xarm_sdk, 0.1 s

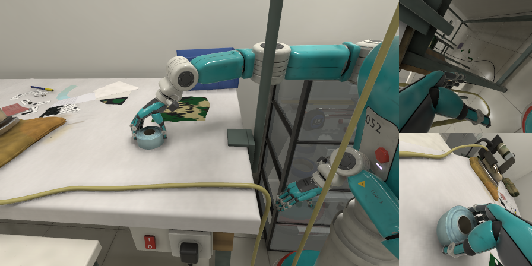R 559 -47 798, 2 13 -99, 99 10 4, 56, tips 10 -2 82, 14 64 82, 3 63 82, -9 58 80, -18 59 72. L 207 -7 631, 0 0 -100, -100 0 0, 63, tips 10 8 81, 14 -69 82, 3 -70 83, -8 -70 80, -19 -69 68. Camera 398 357 1058, 9 -85 -52, -100 -9 -3
right.set_servo_cartesian([558.8, -47.4, 797.9, 177.9, -7.1, 96.1])
right.set_gripper_position(754)
right.move_thumb(10.0, -2.4, 82.0)
right.move_index(14.1, 63.9, 82.4)
right.move_middle(2.6, 63.5, 82.5)
right.move_ring(-8.5, 58.5, 80.3)
right.move_little(-18.1, 59.2, 71.7)
left.set_servo_cartesian([207.4, -6.8, 631.5, 179.7, 0.2, -90.0])
left.set_gripper_position(850)
left.move_thumb(9.9, 7.6, 81.3)
left.move_index(13.9, -69.4, 82.1)
left.move_middle(2.7, -69.7, 82.7)
left.move_ring(-8.3, -70.2, 80.2)
left.move_little(-18.6, -68.7, 67.6)

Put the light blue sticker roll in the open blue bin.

right.set_servo_cartesian([559.1, -47.9, 798.0, 177.9, -7.1, 96.1])
right.set_gripper_position(555)
right.move_thumb(11.0, 21.7, 81.5)
right.move_index(13.2, 51.0, 83.4)
right.move_middle(2.6, 55.5, 82.4)
right.move_ring(-8.3, 54.9, 80.2)
left.set_servo_cartesian([207.3, -6.8, 631.5, 179.7, 0.3, -90.0])
